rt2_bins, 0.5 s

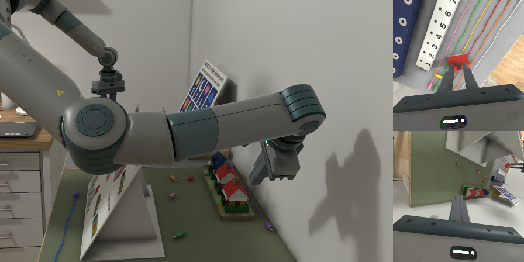R 690 -316 1022, -5 65 -76, -5 76 65, 0. L 367 661 868, 0 0 -100, -80 -60 0, 27. Base. Camera 393 -1230 1412, 17 94 -29, 99 -16 5

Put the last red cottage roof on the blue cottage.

0 128 128 128 128 128 128 255 127 128 118 128 129 128 196 128 128 128
